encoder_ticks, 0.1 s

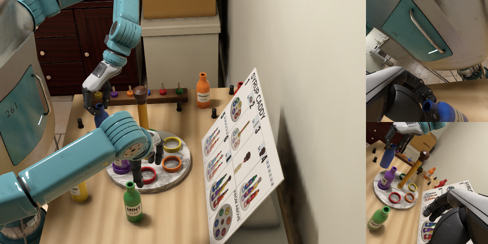R joints 91 43 -76 89 109 -71 -40, 510 -145 247, 0 0 -100, 11 99 0, 59, tips 15 10 124, 21 84 125, 4 84 125. L joints 108 54 -111 129 123 -53 -64, 288 127 182, 1 -4 -100, 55 84 -3, 13, tips 15 -32 124, 24 -59 125, 6 -61 125. Torso joints 328. Base. Camera 789 -874 1026, -20 74 -64, 97 23 -4
3086,2535,1185,3058,3292,1235,1592,59,15,10,124,21,84,125,4,84,125,3278,2660,787,3521,3444,1441,1318,13,15,-32,124,24,-59,125,6,-61,125,328,0,0,2048

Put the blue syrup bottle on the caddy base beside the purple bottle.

3086,2535,1185,3058,3292,1235,1592,60,15,10,124,21,84,125,4,84,125,3263,2668,802,3465,3462,1417,1281,0,19,-52,117,22,-49,122,5,-52,121,328,0,0,2048
